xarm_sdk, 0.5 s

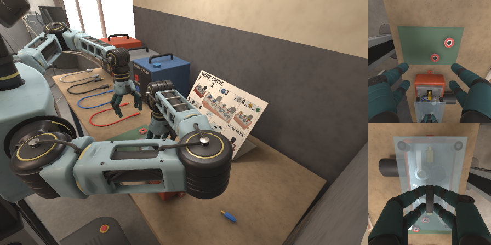R 384 -135 972, 0 1 -100, -100 0 0, 7, tips 19 -11 130, 19 12 130, -19 12 130, -19 -12 131. L 386 114 1001, 0 -14 -99, 100 -1 0, 74, tips 18 45 131, 19 -45 131, -19 -46 131, -19 45 131. Base. Camera 87 -562 1456, 56 59 -58, 75 -65 6
right.set_servo_cartesian([384.1, -135.4, 971.6, -179.7, 0.7, -90.2])
right.set_gripper_position(52)
right.move_thumb(18.8, -11.0, 130.4)
right.move_index(18.6, 12.0, 130.5)
right.move_middle(-18.6, 11.8, 130.4)
right.move_ring(-18.6, -11.7, 131.0)
left.set_servo_cartesian([385.8, 114.2, 1000.7, -179.8, 8.1, 89.3])
left.set_gripper_position(564)
left.move_thumb(18.4, 45.3, 131.1)
left.move_index(18.6, -45.1, 131.4)
left.move_middle(-18.6, -45.6, 131.3)
left.move_ring(-18.6, 45.4, 131.4)
base.move(0.0, 0.0, 0.0)

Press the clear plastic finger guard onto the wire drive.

right.set_servo_cartesian([384.2, -136.0, 966.7, -179.7, 0.7, -90.1])
right.set_gripper_position(0)
right.move_thumb(18.7, 14.7, 115.8)
right.move_index(18.6, -28.7, 97.6)
right.move_middle(-18.6, -22.9, 107.0)
right.move_ring(-18.6, 20.8, 111.5)
left.set_servo_cartesian([385.7, 114.1, 1000.7, -179.8, 8.1, 89.3])
left.move_thumb(18.4, 45.5, 131.1)
left.move_index(18.6, -45.1, 131.2)
left.move_middle(-18.6, -45.9, 131.3)
left.move_ring(-18.6, 45.8, 131.4)
base.move(0.1, 0.0, 0.0)
